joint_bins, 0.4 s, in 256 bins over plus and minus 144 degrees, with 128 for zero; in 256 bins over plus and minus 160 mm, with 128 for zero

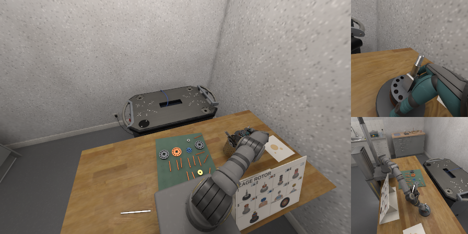R joints 65 81 -7 45 68 29 -44, 394 -556 63, 42 17 -89, 41 -91 2, 61, tips 13 -11 103, 13 89 104, 5 37 62. Torso joints 593. Base. Camera 17 133 817, 67 -21 -71, -30 -95 0

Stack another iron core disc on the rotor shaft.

128 124 127 132 127 129 129 193 128 128 128 128 128 128 128 128 128 128 128 128 128
